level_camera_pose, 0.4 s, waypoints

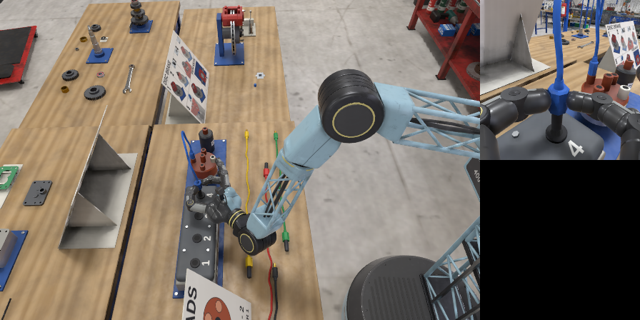R -165 921 673, -66 9 74, 74 -1 67, 15, tips 0 -22 158, 30 95 177, 0 16 160, -30 94 176. Camera 1928, -3 77 64, 100 3 0
R459730418434509574574499567015t500500500i500500500m500500500r500500500

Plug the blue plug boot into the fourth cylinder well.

R459733418433509574574499567000t500505498m500493496
